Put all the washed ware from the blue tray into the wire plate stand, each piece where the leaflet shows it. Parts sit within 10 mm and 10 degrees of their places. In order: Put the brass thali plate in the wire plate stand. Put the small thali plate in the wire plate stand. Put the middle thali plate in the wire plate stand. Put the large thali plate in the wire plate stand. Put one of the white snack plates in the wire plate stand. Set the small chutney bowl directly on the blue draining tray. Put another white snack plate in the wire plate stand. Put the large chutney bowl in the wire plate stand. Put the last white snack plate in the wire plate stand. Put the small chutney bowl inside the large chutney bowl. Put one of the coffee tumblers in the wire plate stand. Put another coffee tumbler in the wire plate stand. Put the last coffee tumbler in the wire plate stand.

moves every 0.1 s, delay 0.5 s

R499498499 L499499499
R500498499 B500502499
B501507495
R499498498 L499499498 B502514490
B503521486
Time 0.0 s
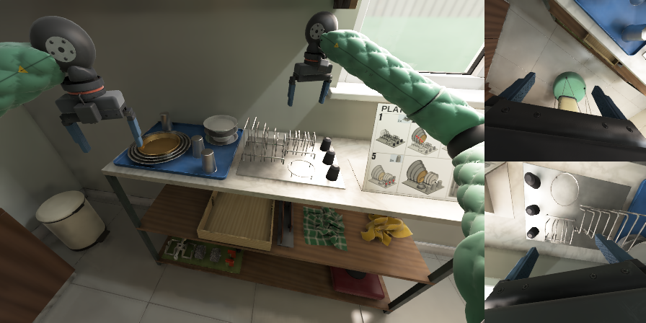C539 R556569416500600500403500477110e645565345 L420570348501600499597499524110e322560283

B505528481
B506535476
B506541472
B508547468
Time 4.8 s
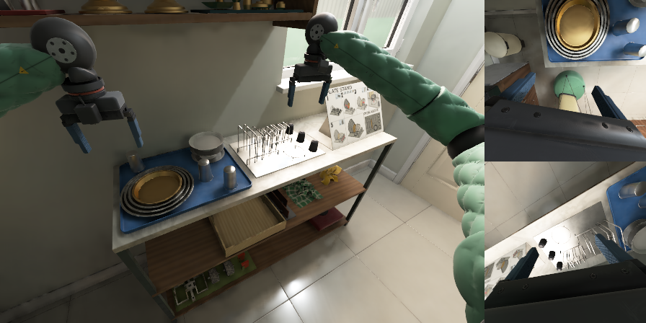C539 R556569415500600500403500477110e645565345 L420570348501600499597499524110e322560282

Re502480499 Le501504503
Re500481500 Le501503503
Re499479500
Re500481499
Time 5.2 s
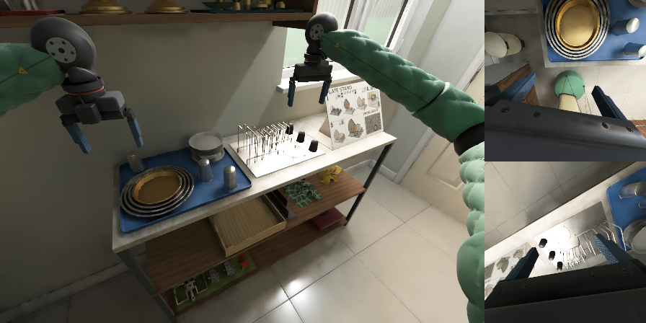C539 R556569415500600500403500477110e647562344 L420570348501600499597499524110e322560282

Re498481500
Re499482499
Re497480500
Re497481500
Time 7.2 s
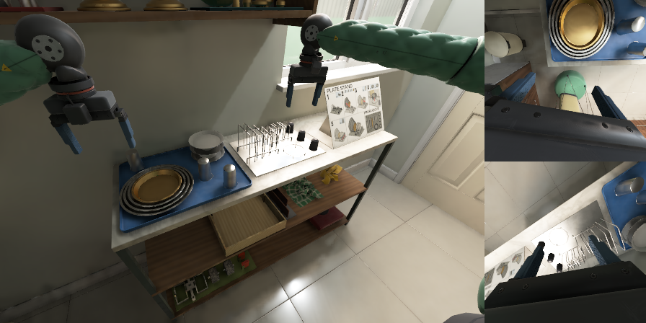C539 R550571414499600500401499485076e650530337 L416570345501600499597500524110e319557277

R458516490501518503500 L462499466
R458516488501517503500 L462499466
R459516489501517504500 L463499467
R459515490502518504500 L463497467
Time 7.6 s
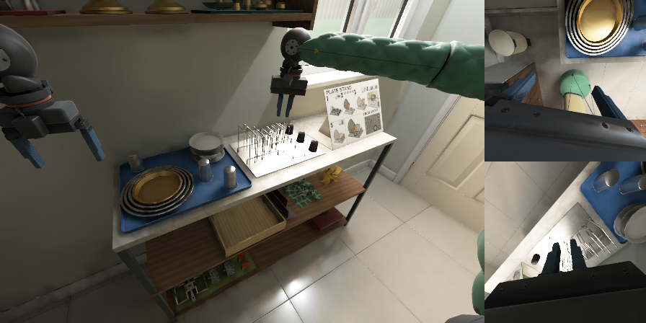C539 R533579410495600500401495510009e644529343 L401570333501600500597499524110e311549255

R459516490502518503500e469502520 L462497468
R458517490502518503500e466500520 L461498469
R459516490502517503500e466501519 L462499469
R461518490502517503500e464503519 L464498468
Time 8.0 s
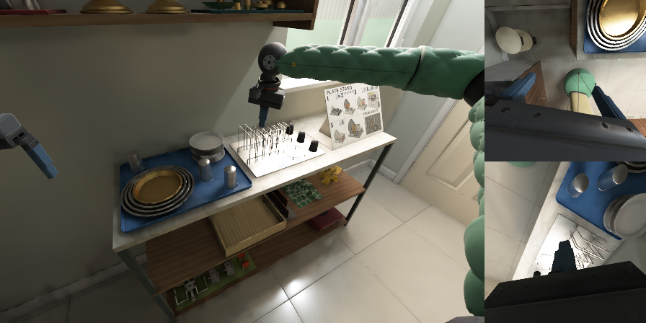C539 R514586405492600503407491535000e635530350 L384571318501600500597499524110e306551229

R460517491502518503500 L469497472
R459516491503518503500 L473498477
R459516492503517502500 L481499484
R459516491503517502500 L487498489
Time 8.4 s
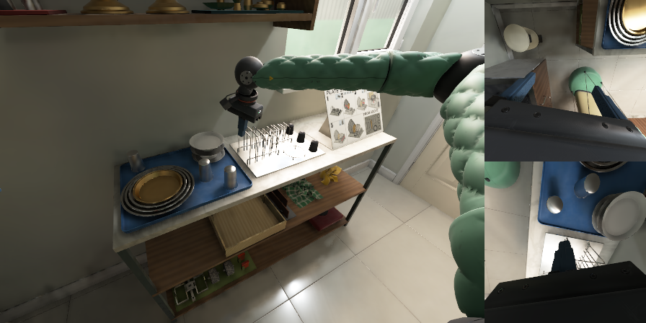C539 R495594402489599509420486559000e624530358 L367570305501600500597499524110e306552203

R460516491503518502500e453500515 L494498494
R460516489503518502500
R461514489503517502500
R461515489503517501500
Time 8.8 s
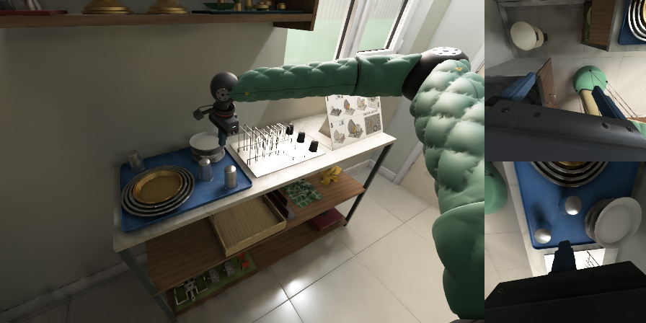C539 R477602399489598515439481577000e610530365 L354571294501600500597499524110e309553183

R462515489503518501500
R461514488504518501500
R462511488504517501500
R460510487503518501500e442505503
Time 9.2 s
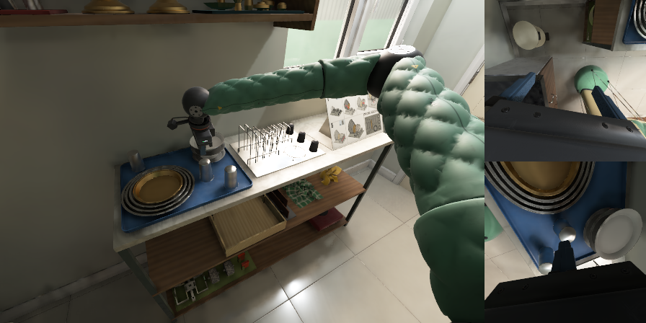C539 R458609395491597522462477590000e591530371 L351571292501600499597499524110e311553178

R461509487503518500500
R461510487504517500500
R468517494503515500500
R477521503502512500500
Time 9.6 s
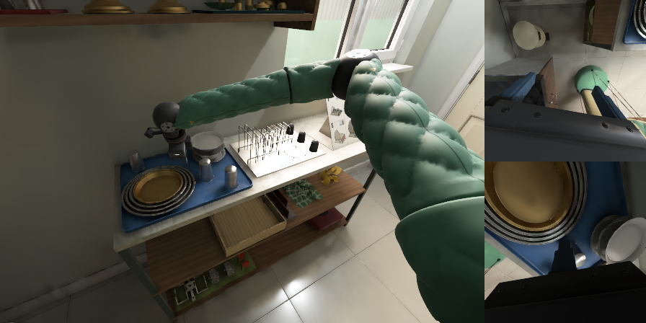C539 R441616391497596528487472595000e571533375 L352570292501600499597499524110e311553179

R490520508502507500500
R499516508
R502509505
R501501501
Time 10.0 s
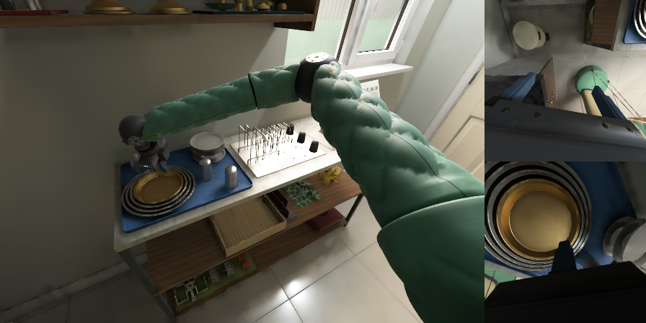C539 R424622386505595532512467594000e548534375 L352571292501600499597499524110e312553179

hold
hold
R501499499
hold
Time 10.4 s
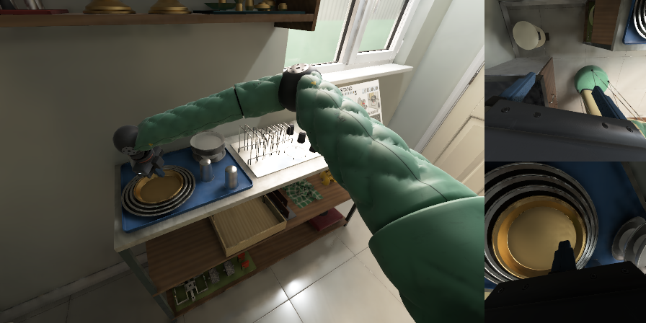C539 R420631389508594533521466592000e539540375 L352571292501600499597499524110e312553179

R503498499 L503497500
L503496499
hold
hold
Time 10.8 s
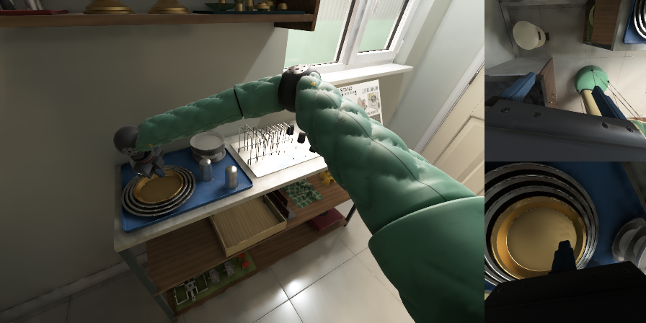C539 R419631390508594533520466592000e538541375 L352571292501600499597499524110e312553179

R501498499
hold
R502501502
R503507507
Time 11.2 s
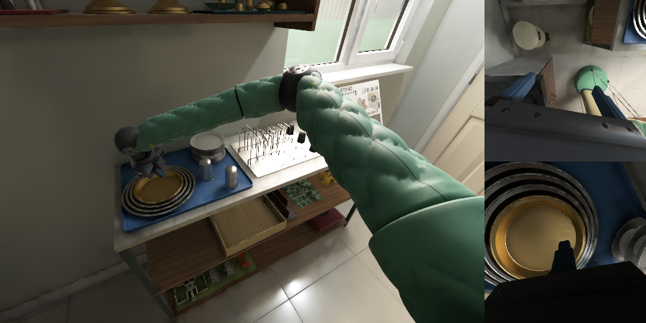C539 R420631390508594533520466592000e539541375 L353570292501600499597499524110e311553179

R505512512
R506514516
R505512518
R505506518 L502498499
R505501518
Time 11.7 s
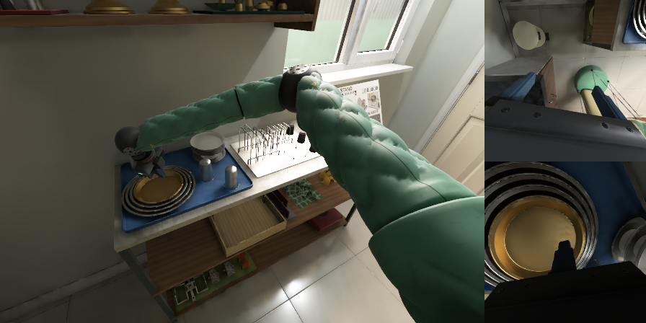C539 R420632390508594533520466592000e539541375 L352570292501600499597499524110e312553179

R506499518
R506498517
R506498517
R505498513
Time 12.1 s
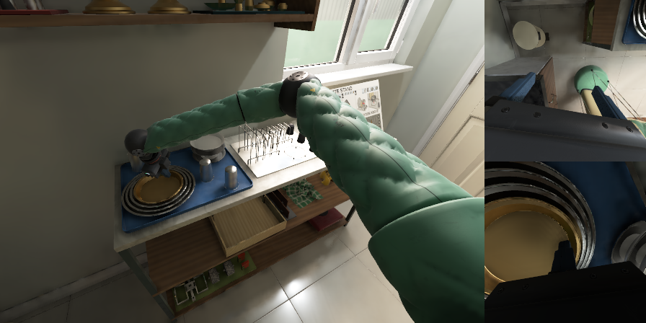C539 R422638397508594533520466592000e540545375 L352570292501600499597499524110e311553179

R503496506
R501490499
R499480492
R497475483501500500516e491488498
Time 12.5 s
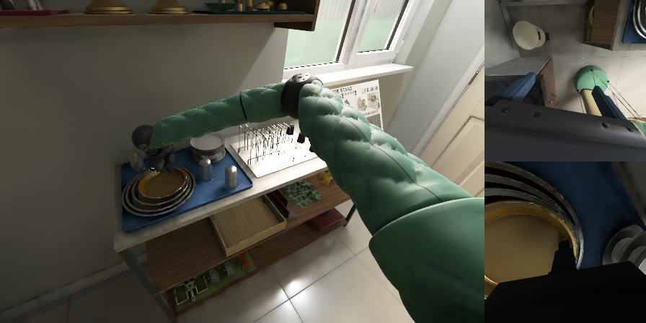C539 R424638405508594533520466592000e541546376 L353570292501600499597499524110e311553179

R493478471504500499500e485484496
R491484460506500498500
R490489454508500498500
R488490451509500498500
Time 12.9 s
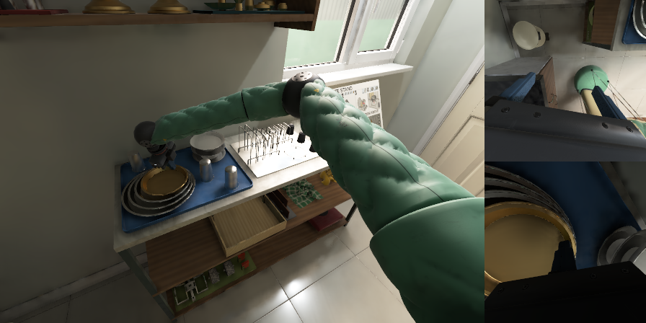C539 R424635407508594533520466592000e542545376 L353570292501600499597499524110e311553179

R488492450509500498500
R489494452508501498500
R491499458508501498500
R493504468506500498500
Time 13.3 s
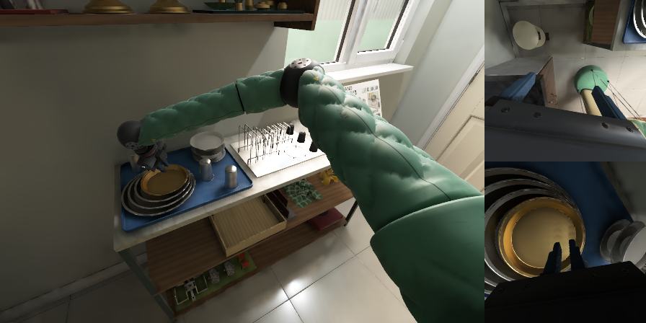C539 R421627397509592538520461590016e539537375 L352570292501600499597499524110e311553179

R497511482504500499500
R500513494502500499500
R501507499
R501501499
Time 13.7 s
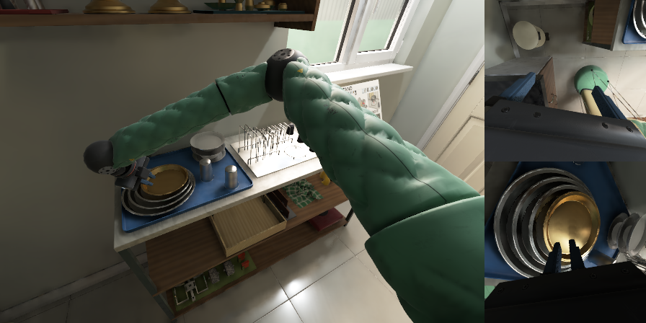C539 R416624374512585551519447583016e528532372 L353570292501600499597499524110e312553179

hold
hold
L501498499
R501499500
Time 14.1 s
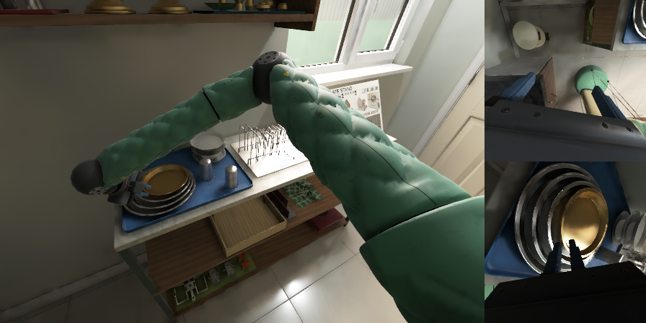C539 R414629367514582556518443580016e520533370 L353570292501600499597499524110e312553180

R503503502
R505508505
R506512507e499507501
R506512508e498509501
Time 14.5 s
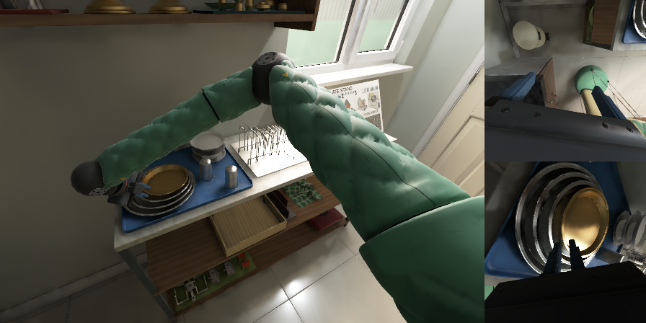C539 R414629367514582556518443580016e520533369 L353570292501600499597499524110e312553180

R504510507e498511501
R503510506e498511501
R502506504
R502501501
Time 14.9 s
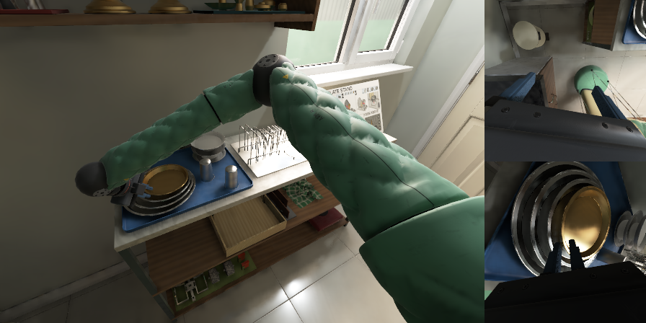C539 R415632369514582556518443580016e520534370 L353570292501600499597499524110e312553180

hold
R501498499500500501484
hold
R501498499500500500500
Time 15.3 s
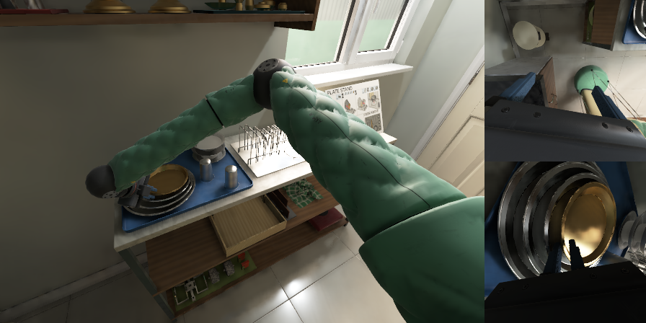C539 R416637372514582556518443580016e521537370 L353570292501600499597499524110e312553180

hold
R501498499
R502491500
R502482500
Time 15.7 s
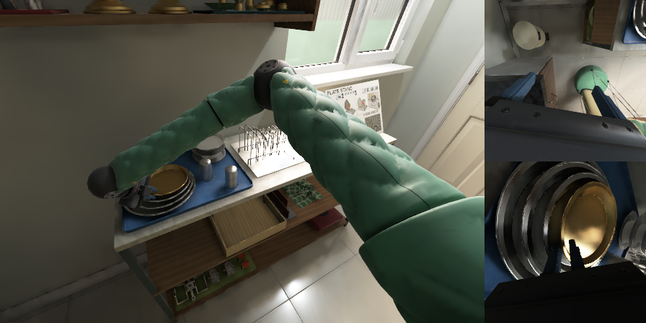C539 R416638372513582556518443580016e521537371 L353570292501600499597499524110e312553180

R501474500
R500470500
R500472499
R501479499
R501486499
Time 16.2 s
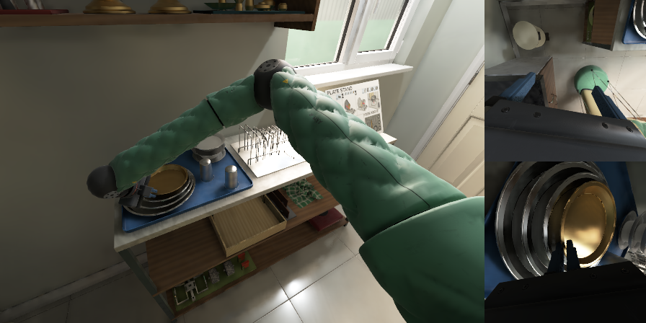C539 R416636372513582556518443580007e522536371 L353570292501600499597499524110e312553180

hold
hold
hold
R504488500500501500500
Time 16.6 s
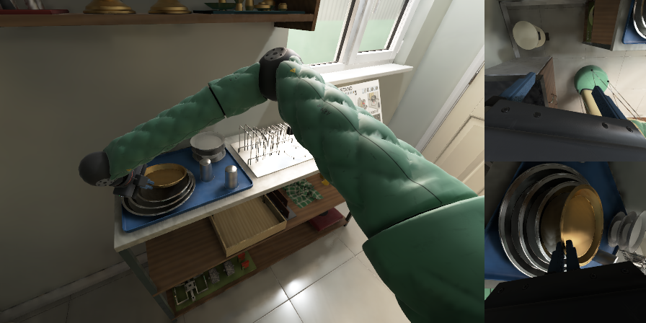C539 R416626372513582555518443580006e524531370 L353570292501600499597499524110e312553180

R509477501499502500500
R518468501497503501500
R526463501495505502500
R533460501492507503500e536485503
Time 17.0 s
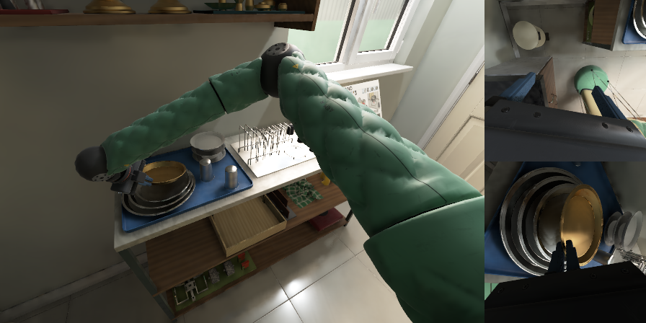C539 R416623372513582555518443580006e525529370 L353570292501600499597499524110e312553180

R537459502491508503500
R539462502490508504500
R541467502490509504500
R545471503489509505500
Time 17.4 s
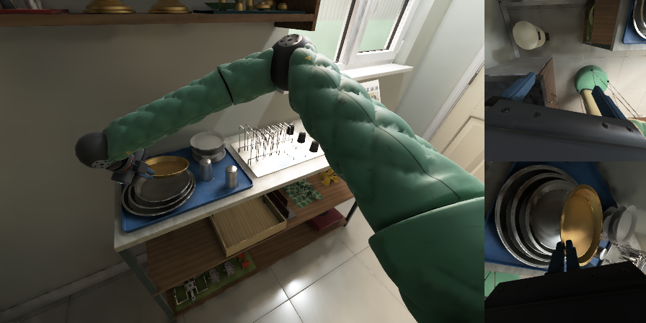C539 R421613373514585551521447582006e530525371 L353570292501600499597499524110e312553180

R546476504489509505500
R550480506489509506500
R551483506489509506500
R551487506489508507500e557512493
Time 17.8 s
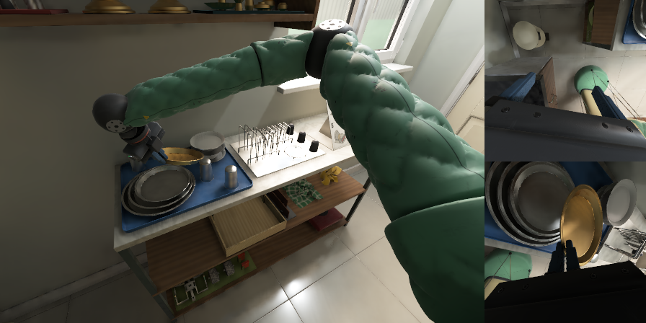C539 R434599374515591539532459585006e549519372 L353570292501600499597499524110e311553180

R550489506489508507500e556515491
R552489507489509508500e560516487
R553490509489509508500e558517484
R553490511489509509500e557519481
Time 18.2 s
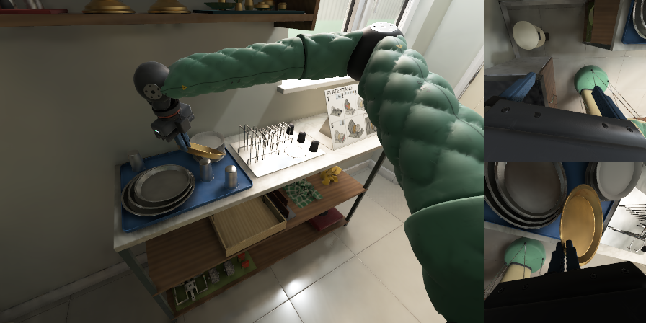C539 R454589376511597521546477585006e575520372 L352570292501600499597499524110e311553179

R550490511490508509500e551519480
R551490512490508509500e549520478
R551489512490509509500e546518476
R551489513491509510500e545516473
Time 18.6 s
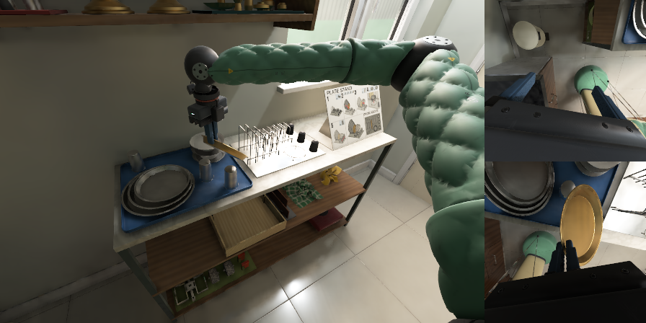C539 R478584379500600501560500580006e602525367 L352570292501600499597499524110e311553179

R549489515491509511500
R546490518491509511500
R546492522492509511500
R544494525492509511500
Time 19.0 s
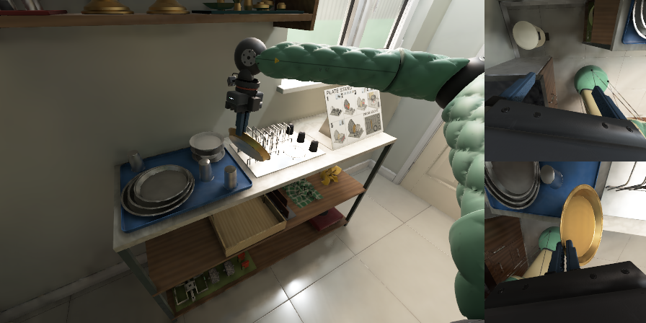C539 R499580385485598486568521570006e627533357 L352570292501600499597499524110e311553179

R542494527492508511500e519512483
R541494532493508512500e515511486
R538494534494509511500e510511491
R533498533495508510500e505510496 Le499500507
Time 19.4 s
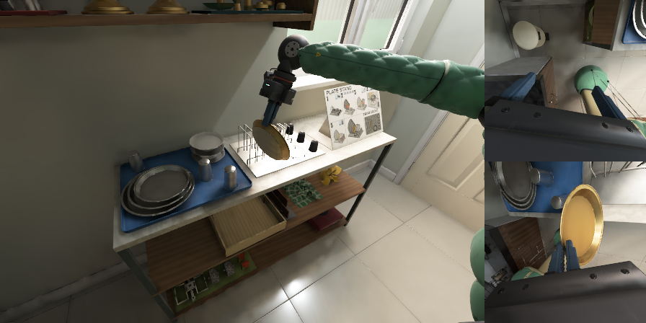C539 R519576393466591476572542556006e646540345 L351570292501600499597499524110e310553179

R524503529497505507500e498508503
R517505525498503504500e494508507
R509504520499502503500e492504509
R504503510e493504508
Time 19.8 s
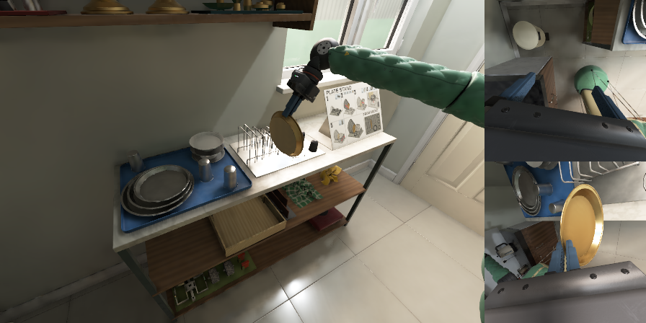C539 R537574406448580471569559541006e657546335 L351570292501600499597499524110e310553179

Re495499505
Le498502507
hold
hold
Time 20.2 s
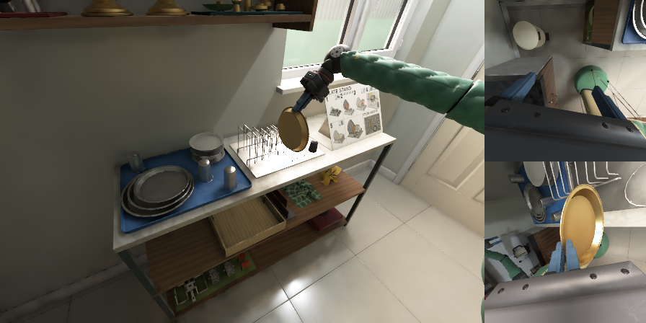C539 R546576419439574471566568533006e658550334 L351570292501600499597499524110e310553178

hold
hold
R500498499
hold
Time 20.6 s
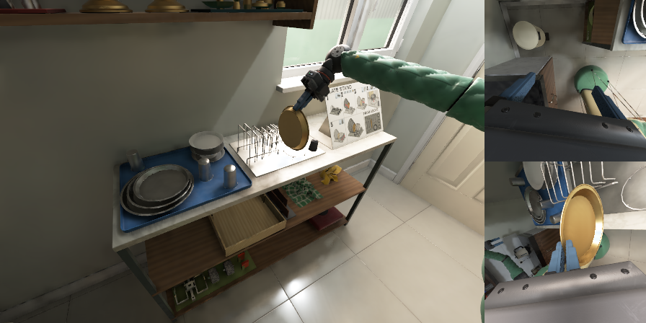C539 R546575420438573471565568533006e658549334 L351569292501600499597499524110e310553179

R500498499
hold
R500498499499500500500
hold
